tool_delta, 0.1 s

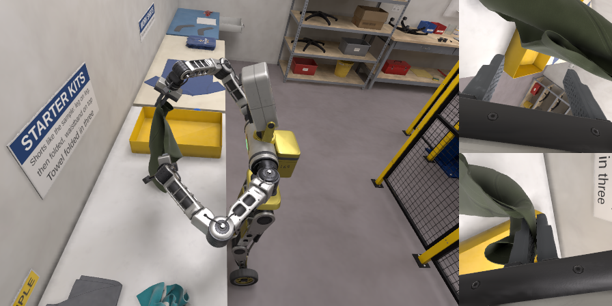R -255 669 993, -52 85 -1, -85 -52 -1, 5. L -190 850 796, -14 57 81, -26 -81 52, 73. Base. Camera 2010, 7 68 73, 99 -11 0

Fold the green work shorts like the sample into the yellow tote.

R500500500500500500501 L506503503500495483500 B500500500
